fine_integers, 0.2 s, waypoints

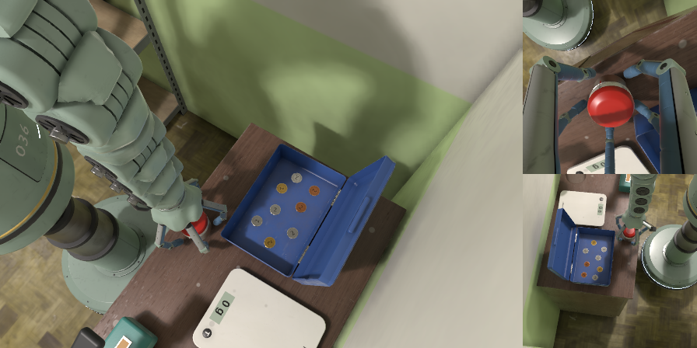R 368 -142 22, 3 -1 -100, 80 -60 3, 77, tips 0 -45 191, 43 -14 191, 26 36 191, -26 36 191, -42 -14 191. Camera 494 -390 828, 4 39 -92, 98 -20 -4
36779,-14216,2247,27900,13997,393,7702,0,-4515,19096,4278,-1390,19103,2624,3612,19126,-2606,3587,19063,-4229,-1374,19063

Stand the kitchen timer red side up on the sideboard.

36745,-14195,6035,27875,14028,410,7855,0,-4481,19098,4254,-1355,19116,2683,3604,19130,-2622,3621,19066,-4361,-1419,19067
